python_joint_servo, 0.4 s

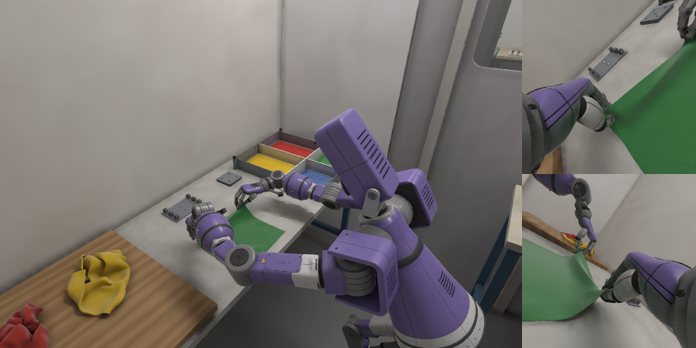R joints 90 16 -26 37 105 -58 -81, 734 -92 850, 33 54 -77, 40 66 64, 0, tips 15 41 125, 21 53 126, 4 51 127, -13 47 121. L joints 109 26 -71 55 66 -57 12, 735 159 851, 0 0 -100, -96 28 0, 0, tips 14 -44 122, 21 -56 125, 4 -55 124, -13 -51 122. Torso joints 334. Base. Camera -83 798 1760, 52 -68 -52, -80 -60 -2
right.servo_j([1.578, 0.286, -0.459, 0.643, 1.826, -1.016, -1.418])
right.gripper.move(0.000)
right.move_thumb(0.015, 0.041, 0.125)
right.move_index(0.021, 0.053, 0.126)
right.move_middle(0.004, 0.051, 0.127)
right.move_ring(-0.013, 0.047, 0.121)
left.servo_j([1.905, 0.455, -1.237, 0.955, 1.146, -0.993, 0.203])
left.gripper.move(0.000)
left.move_thumb(0.014, -0.044, 0.122)
left.move_index(0.021, -0.056, 0.125)
left.move_middle(0.004, -0.055, 0.124)
left.move_ring(-0.013, -0.051, 0.122)
torso.move(0.334)
base.move(0.000, 0.000, 0.000)

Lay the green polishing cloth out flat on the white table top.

right.servo_j([1.644, 0.226, -0.435, 0.434, 1.836, -1.022, -1.548])
right.move_thumb(0.017, 0.061, 0.117)
right.move_index(0.019, 0.040, 0.121)
right.move_middle(0.004, 0.043, 0.123)
left.servo_j([1.889, 0.395, -1.229, 0.832, 1.155, -0.944, 0.135])
left.move_thumb(0.017, -0.054, 0.118)
left.move_index(0.021, -0.048, 0.122)
left.move_middle(0.004, -0.053, 0.123)
